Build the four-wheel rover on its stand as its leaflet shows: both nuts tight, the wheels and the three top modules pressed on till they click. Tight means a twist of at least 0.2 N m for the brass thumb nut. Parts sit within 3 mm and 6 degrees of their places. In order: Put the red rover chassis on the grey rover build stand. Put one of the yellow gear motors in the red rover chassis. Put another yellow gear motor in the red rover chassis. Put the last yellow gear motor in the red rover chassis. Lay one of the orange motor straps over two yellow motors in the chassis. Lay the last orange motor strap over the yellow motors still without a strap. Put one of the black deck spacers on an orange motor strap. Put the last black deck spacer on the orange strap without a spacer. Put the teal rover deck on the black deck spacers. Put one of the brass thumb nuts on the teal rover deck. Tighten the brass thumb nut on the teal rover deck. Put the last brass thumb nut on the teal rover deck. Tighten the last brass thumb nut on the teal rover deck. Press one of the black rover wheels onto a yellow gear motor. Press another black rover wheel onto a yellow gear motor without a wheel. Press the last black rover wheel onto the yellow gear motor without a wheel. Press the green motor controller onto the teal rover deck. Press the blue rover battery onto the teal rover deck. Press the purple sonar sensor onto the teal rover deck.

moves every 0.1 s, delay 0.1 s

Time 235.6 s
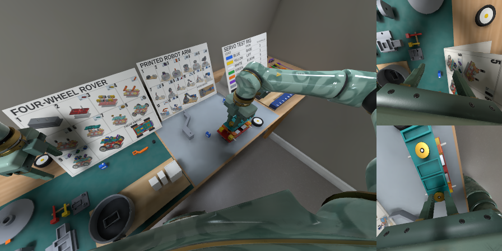C552 R547610337500600500536500407025e611545303 L392602287501600502473498596069e363545221

R500499500500553500500
R500499500500553500500
R500499500500553500500
R500499499500550500500
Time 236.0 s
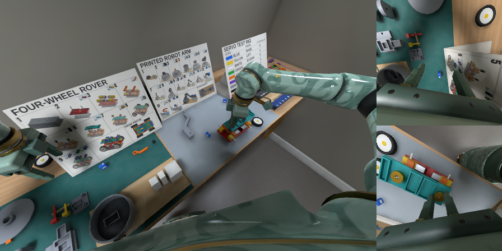C552 R547610337500600500459500409025e611548303 L392602287501600502473498596069e363545221

R500499499500532501500
hold
R500499500500502500500
hold
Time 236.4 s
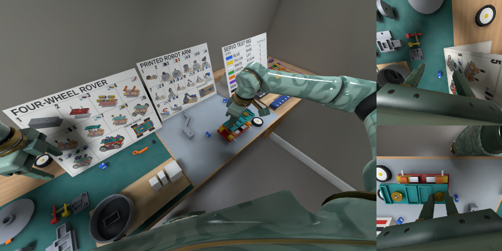C552 R547610337499600500435499424024e611549302 L392602287501600502473498596069e363545221

hold
R500499499500499500515
R500499499500499500511
hold
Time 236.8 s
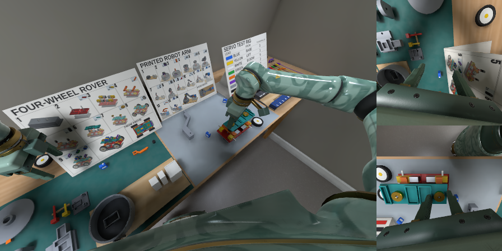C552 R547610337499600500436499424036e611549302 L392602287501600502473498596069e363545221

hold
R501499500500497500500
R501499500500478500500
R500500500500458500500
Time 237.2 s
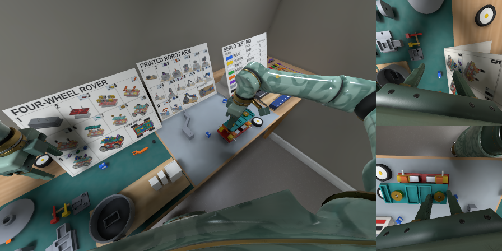C552 R547610337500600500446499416035e611549302 L392602287501600502473498596069e363545221

R500500499500449500500e501489501
R500500499500447500500
R500499499500446500500
R500499500500446500500
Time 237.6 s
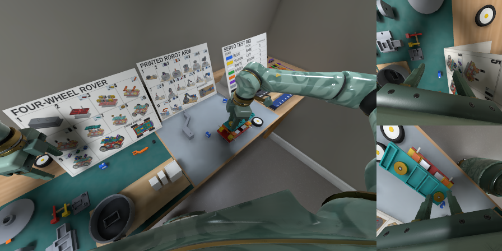C552 R547610337500600499520499402035e611545303 L392602287501600502473498596069e363545221

R500500500500447500500
R500500500500447500500
R500499500500447500500
R501499500500447500500
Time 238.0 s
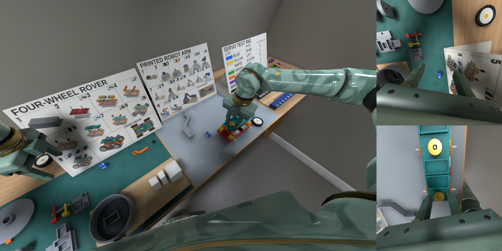C552 R547610337501600499583499445035e610543303 L392602287501600502473498596069e363545221

R500499500500447501500
R500500499500447501500e499491501
R500500499500446500500
R500499500500447500500
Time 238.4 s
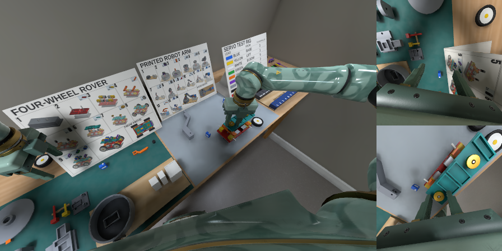C552 R547610336500600499598500521035e610539304 L392602287501600502473498596069e363545221

R500499500500447500500
R501500499500447500500
R500500499500447500500
R500500499500447500500
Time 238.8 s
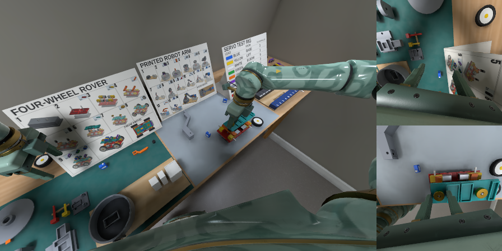C552 R548610336501600500555500584035e610537304 L392602287501600502473498596069e363545221

R500499500500446500500
R500499500500446500500
R500499500500447500500e498491501
R500499499500447500500
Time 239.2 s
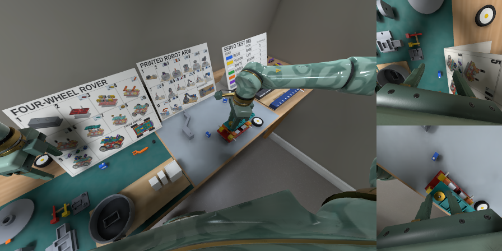C552 R548610336501600500479500598035e609534304 L392602287501600502473498596069e363545221

R500499500500447500500
R500499499499447500500
R500499500500447500500
R500499500500446500500
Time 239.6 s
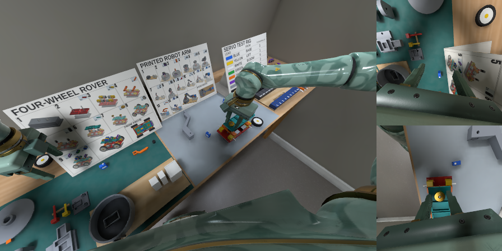C552 R548610337500600501416500554035e608532305 L392602287501600502473498596069e363545221

R500499500500447500500
R500500500500447500500e496491502
R500500500500447500500
R500499499500450500480
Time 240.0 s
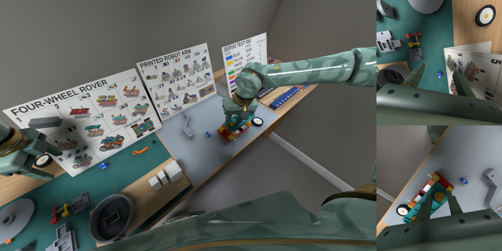C552 R548610337499600501402500479035e607528305 L392602287501600502473498596069e363545221

R501499499500468500500
hold
hold
R500500500
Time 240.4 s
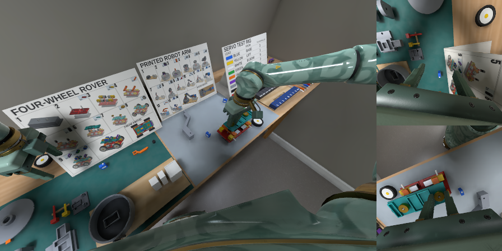C552 R548610337499600500412500452025e607528305 L392602287501600502473498596069e363545221

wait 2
R500500500500521500500
R500500500500543500500
R501500500500553500500
R501500500500554500500
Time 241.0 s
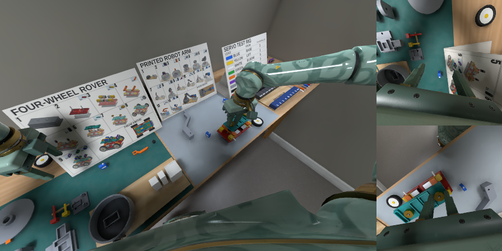C552 R548610337500600501400500491025e608530305 L392602287501600502473498596069e363545221

R500500500500553500500
R500500500500553500500
R501500500500553500500
R501500500500553500500e500503500
